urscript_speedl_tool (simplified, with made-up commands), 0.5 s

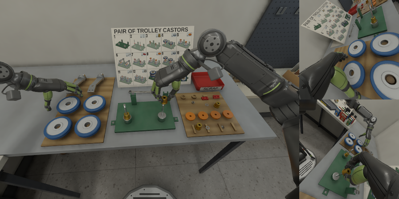R 54 343 315, -2 100 0, -100 -2 -7, 14, tips 15 30 124, 24 59 126, 6 61 126, -10 43 56, -22 42 51. L -371 427 369, -1 100 1, -78 0 -63, 96, tips 15 20 119, 21 -113 120, 4 -113 121, -13 -114 118, -28 -111 98. Base. Head 0 48. Camera 489, 0 75 67, 100 0 0

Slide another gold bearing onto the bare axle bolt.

right: speedl(in_tool([-0.001, 0.001, 0.018, 0.00, 0.00, 0.00]), a=5)
right: rq_move(255)
right: set_thumb([0.000, 0.000, 0.000])
right: set_index([0.000, 0.000, 0.000])
right: set_middle([0.000, 0.000, 0.000])
right: set_ring([0.000, 0.000, 0.000])
right: set_little([0.000, 0.000, 0.000])
left: speedl(in_tool([0.000, 0.000, 0.000, 0.00, 0.00, 0.00]), a=5)
left: rq_move(0)
left: set_thumb([0.000, 0.000, 0.000])
left: set_index([0.000, 0.000, 0.000])
left: set_middle([0.000, 0.000, 0.000])
left: set_ring([0.000, 0.000, 0.000])
left: set_little([0.000, 0.000, 0.000])
set_base([0.000, 0.000, 0.000])
set_head([0.00, 0.00])
